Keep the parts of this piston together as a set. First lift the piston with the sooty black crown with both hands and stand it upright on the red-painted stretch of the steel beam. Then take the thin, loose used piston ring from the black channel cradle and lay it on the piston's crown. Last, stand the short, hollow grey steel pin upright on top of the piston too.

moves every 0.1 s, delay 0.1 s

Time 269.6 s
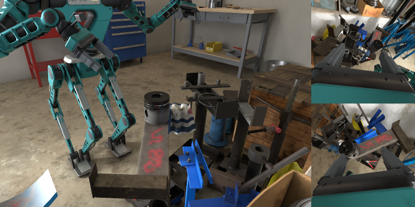C527 R455553432574567493476517404094e346544430 L547528551507552415404481480094e486542619

hold
R501501501500499500500 L499502498
R503503503499498500500 L496506494501501499500
R506507505499496501500 L492512487502503499500
R509511508499494501500 L488518480503505498500
R512514510498492502500 L484524474504506498500
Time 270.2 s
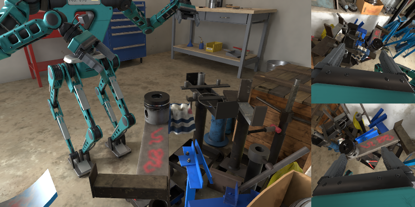C527 R456555433574567495479516403094e347545431 L545531548506553416403483482094e485543619

R514517512497490502500 L481529470505507498500
R515518513497489502500 L480531467505508497500
R514519514497489502500 L480530467505508497500
R514518514497489502500 L480530467504508497500
R515518513498489502500 L480531467504508497500
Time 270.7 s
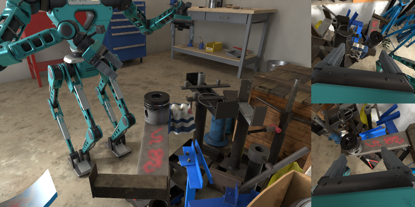C527 R464564440571570505497510401094e355548431 L535547531498561420401488494094e485545618

R515518513498490502500 L480531467505508497500
R514518513497490502500 L480530467505508497500
R514518513497489502500 L481530467505507497500
R515518513497489502500 L481530467505507497500
R515518513497489502500 L480530467505508497500
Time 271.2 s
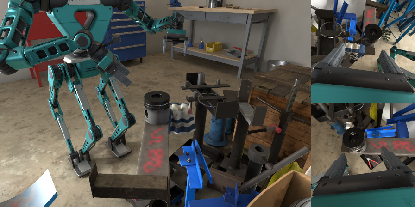C527 R473575448565574517520505402094e364551432 L522566511489569428401494510094e492543614

R514518513498489502500 L481530467505508497500
R514519513498490502500 L482530467505507497500
R514519513497490502500 L482531467504507497500
R513517512497490501500 L482528469504507497500
R511514510498491501500 L485524473504506497500
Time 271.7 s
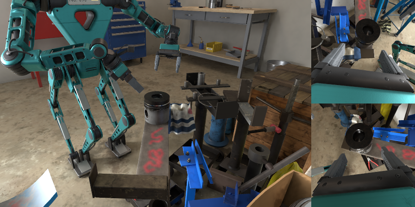C527 R481586455558577526539501408094e375553434 L511583493483576437403498524094e502546601

R508511508498494501500 L489518480503505498500
R506507506499496501500 L492513486502503499500
R503504503 L495507492501502499500
R501501501500499500500
R500500500
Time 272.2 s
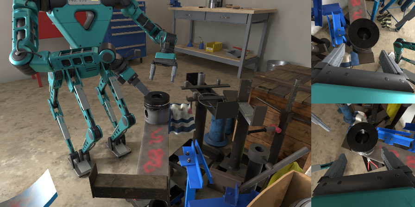C527 R485590458554579529547500412094e381553436 L506590484481579442405500531094e503554589

hold
hold
R501502500 L500503500
R501507500 L500508499
R502515500 L500515498
R503523500 L501522496
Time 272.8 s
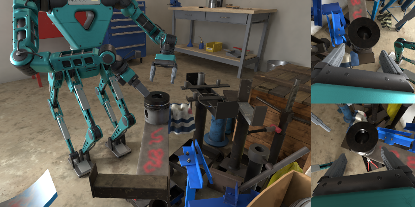C527 R485592458555578529547500412094e381553436 L506593484481579441405500531094e502554589

R504527501 L500526495e490512494
R504527502500500500489 L500527495500500500489
R506523502 L498523494
R507517504 L497517492
R508510507 L495510491
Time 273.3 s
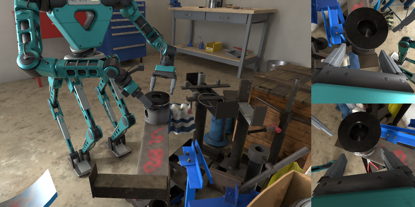C527 R488606459554579530548500412090e384557441 L506606481481579442405500531086e498560585

R508505509 L493504490
R508502510 L492501490
R508501513500500500500 L488501490
R510500517 L485501488
R511499519 L483500486
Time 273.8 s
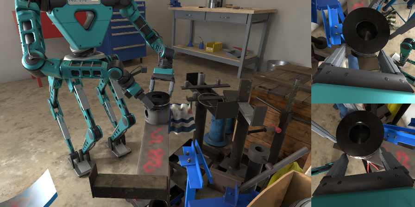C527 R490608461554580527546499411087e387558443 L505608479483580443404501529086e497562582

R512497520 L482498486
R511494520 L482495486
R511488520 L482490486
R511480520 L483483486
R513472520 L484476486495505503505
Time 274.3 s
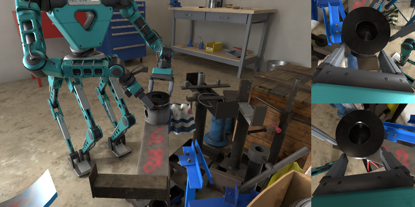C527 R489608461551582524544499410088e388558443 L504607478485582445404501527088e497562581

R514468520 L485474486
R513472520 L484478487
R513476520 L484482487
R513481521 L484487487
hold
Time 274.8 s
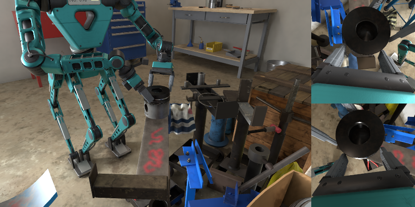C527 R490600461551583524543499410089e388555440 L504600478486582445404501526088e499561581

hold
R512488520
R512486517 L484491484
R512485513 L484489479
R512482507504496494500 L484486473494506503500
R511481502 L483484468494507503500
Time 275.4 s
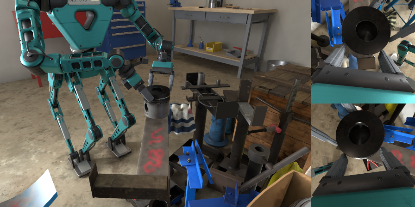C527 R490599459551582524543499410089e388554440 L504599477486582445404501526088e500561579

R511480495504497494500 L483483461493508502500
R511480490503497494500 L483483456493508502500
R511480484503497493500 L482482451494508503500
R510481480503497493500 L482483447494508503500
R510485477503498494500 L482486445494509503500
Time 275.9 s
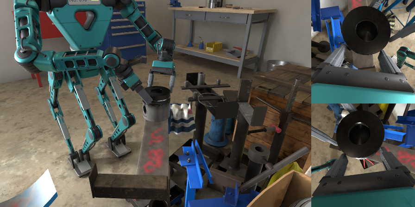C527 R489594445552582522539500408089e386550435 L504595462483582446405500530088e501562563

R511488478503498494500 L482488445494509502500e492497450
R511492479502498494500 L482492447494509502500
R512496480502498494500 L482495448494509502500
R512499482502498494500 L482498450494508503500
R512501483502498495500 L481499452493508503500
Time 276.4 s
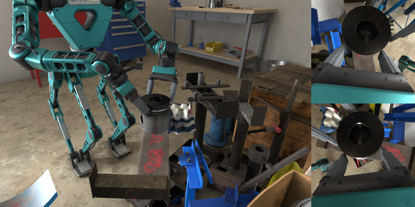C527 R487594423554582519533500406089e386546432 L503595439480583447407500536088e499558540

R513502487502497495500 L482500457493508502500
R514503492502497494500 L482501462494508502500
R514504497501497494500 L482502467
R515504501501497495500 L482501471494507502500
R516503505 L482500476
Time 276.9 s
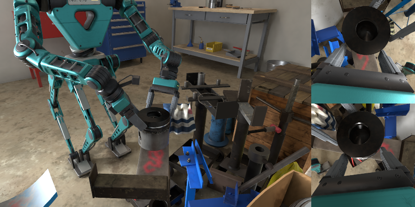C527 R486602408555582517529500404089e390545433 L503602423476582448409500541088e495552522

R516502509 L482500480
R516500512 L482500484
R516498515 L483498486495505503500
R516497516 L482497488
R516499517 L482499489
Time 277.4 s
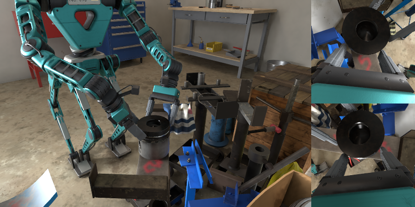C527 R486607405555582516528500404089e395544435 L503607419475581447409500542088e492549516

R515499517 L482500489
R515499517502495496514 L482500490497505502514
R512499515 L485500492
R508499511 L489500495
R501499505 L495500501
